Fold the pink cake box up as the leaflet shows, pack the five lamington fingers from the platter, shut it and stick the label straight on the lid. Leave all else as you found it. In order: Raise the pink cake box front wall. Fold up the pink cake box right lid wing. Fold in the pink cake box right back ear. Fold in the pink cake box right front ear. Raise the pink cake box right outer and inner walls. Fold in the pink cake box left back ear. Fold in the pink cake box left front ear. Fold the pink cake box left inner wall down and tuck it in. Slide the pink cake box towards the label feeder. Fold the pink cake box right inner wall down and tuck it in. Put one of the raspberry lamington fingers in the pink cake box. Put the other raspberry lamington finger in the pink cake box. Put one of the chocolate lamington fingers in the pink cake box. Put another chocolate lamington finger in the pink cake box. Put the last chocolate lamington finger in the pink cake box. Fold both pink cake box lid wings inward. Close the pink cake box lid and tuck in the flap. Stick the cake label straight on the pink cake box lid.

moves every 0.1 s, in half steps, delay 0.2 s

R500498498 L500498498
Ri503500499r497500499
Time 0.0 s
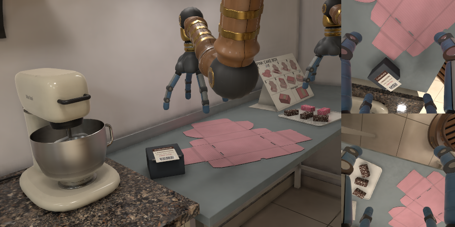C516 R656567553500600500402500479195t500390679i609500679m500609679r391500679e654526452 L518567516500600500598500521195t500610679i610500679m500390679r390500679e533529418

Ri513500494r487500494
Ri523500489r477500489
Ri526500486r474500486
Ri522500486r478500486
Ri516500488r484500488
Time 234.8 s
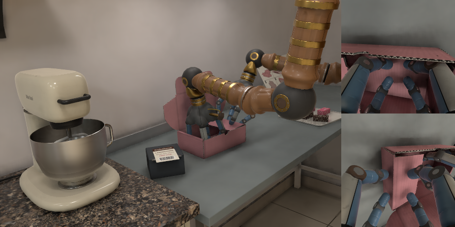C516 R557603563457589481410460516065t500458679i543499679m500542679r458500679e675555523 L529617538517598511486514402040t500530679i530500679m500470679r470500679e577554445

R495506492517504477500i501500501
R498508494515504477500i499500500m500499500
R498510496513502477500 Lr497500502
R498510496512502475500
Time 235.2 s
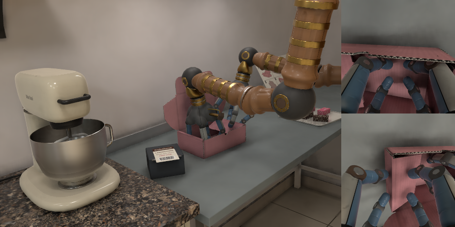C516 R556604563470595491405471514065t500458679i543499679m500542679r458500679e660553507 L529617538517598511486513402040t500530678i530500679m500470679r470500679e577554445

R498514496512502475500
R500516498510502475500t500505500i495500500m500494500r505500500
R502520502508502475500
R504520504505502480500t500509500i491500500m500490500r509500500
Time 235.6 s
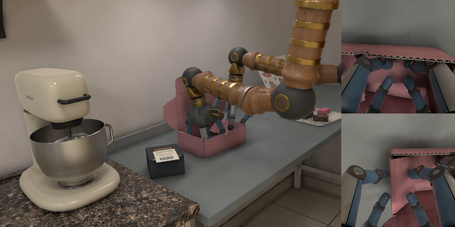C516 R556607562487599499402487514064t500458679i542500679m500542679r458500679e648550501 L529617538517598511486514402040t500530679i530500679m500470679r470500679e577554445

R506516506499500488500t500507500i499499500m500498499r507500500
R508510505t500504498i494499497m499492496r506500497
R508506505500500498500
R508504503i495500498 Lr496500502
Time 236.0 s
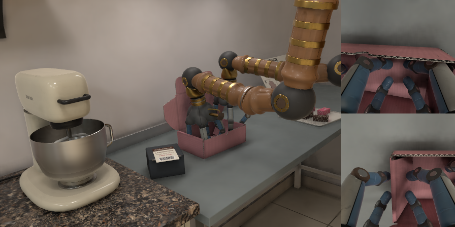C516 R557610563501600501401500515050t500466679i537500679m501535680r466500679e639547499 L529617538517598511486514402040t500530679i530500679m500470679r470500679e577554445

R508504501t500499500
R506504502
R506504502t500501500i497499499m499495499r501500500
R506506502t500502499i496499498m499493498r502500499
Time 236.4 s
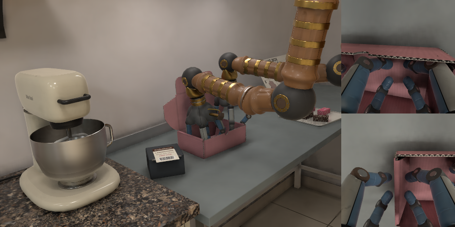C516 R558612564501600501401501515046t500467677i534501677m501533677r469500676e640547500 L529617538517598511486514402040t500530679i530500679m500470679r470500679e577554445

R506508502t500503499i495499498m499492498r504500499
R506510502t500503499i494499498m498491497
R506512502t500502498i493499497m498491496r504500498
R506512504t500502499i492498497m497491496r504500498
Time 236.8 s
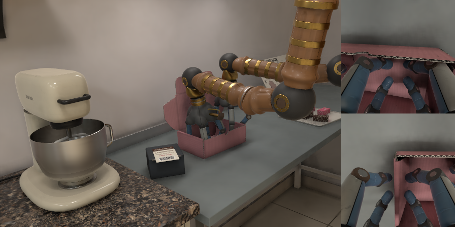C516 R558612564501600501401501515043t500469676i533501676m502532677r471500675e640547500 L529617538517598511486514402040t500530679i530500679m500470679r470500679e577554445

R508510503t500502499i492498497m497490496r504500498
R508508503t500503499i492498497m497490496r504500498
Ri492498497m497490496r505500498 Lr495501502
Rt500503499i491498496m497489495r505500498
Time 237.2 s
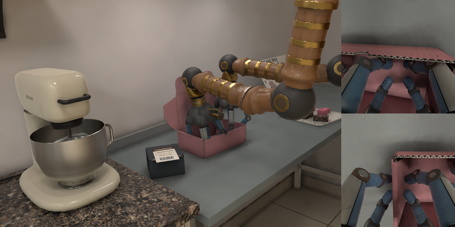C516 R557613564501600501401500515037t500472675i530502675m503528675r475500674e640547500 L529617538517598511486514402040t500530679i530500679m500470679r470500679e577554445

Rt500502499i490498496m497488495r506500498
Rt500503499i489498495m497487494r507500497
R508504503t500503498i488498494m497486493r508501496
R508498503t500504498i487498494m497485493r508501496
R508494501i486498493m497484492r509501495
R506492502t500504498i486497493m496484492r510501495
R506492504t500505497i486496493m495485492r510502494
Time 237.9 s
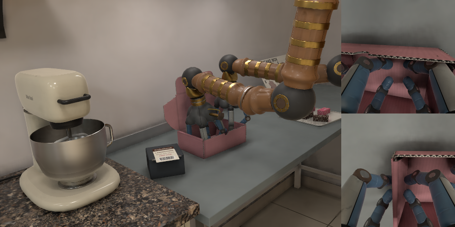C516 R557614564501600501401501515032t500475673i528503674m504527675r477499673e640547500 L529617538517598511486514402040t500530678i530500679m500470679r470500679e577554445

R506492504i486496493m495485492r511503494 L502510496502500500500
R506498502502500498500t500506496i486496492m495485491r511503493 Lt500508503
R504506502504500496500t500506497i485496492m495484491r512503493
R504512502504500496500t500507496i484496491m495483490r513503492e488494495 Lr494502502
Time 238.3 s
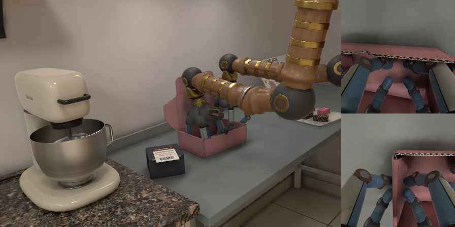C516 R558613564501600501401501515028t500476673i525504673m505523674r478497672e640547500 L529617538517598511485514402040t500529678i530500679m500470679r470499679e577554445

R506518502504500496500t500508496m495483490r514504492
R508524501504500494500
R508526501504500494500 Lr494502503
R508528501504500494500
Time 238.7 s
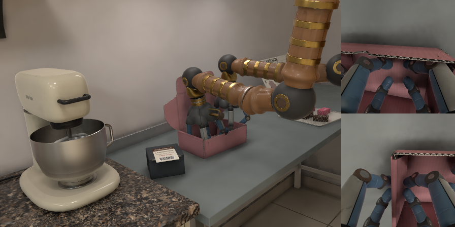C516 R557613564502600502401502514027t500476673i524505672m506522672r479496672e639547499 L529617538517598511485514402040t500530678i530500679m500470679r470500679e577553445

hold
hold
R504514500500502498500i486496493m496485492r512504493 Lt500508503
R502506498500502500500t500503498i492496497m496491496r507504497
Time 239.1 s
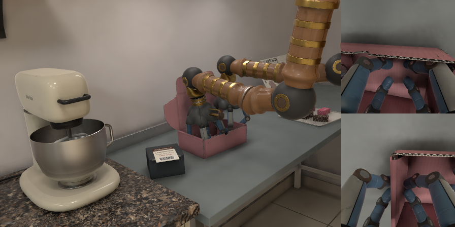C516 R557614564504600504401504514025t500476673i523507671m508521671r480495671e638546499 L529617538517598511485514402040t500530679i530500679m500470679r470500679e577553445

R498502494498500502500t500494503i505496503m496505503r493504503
R493502490498500502500t500486506i516496508m496517508r483504508 Lr493502503
R493506490498500502500t500485506i519496508m496520508r481504508
R494510494498500504500t500488505i517495507m495519507r483505507
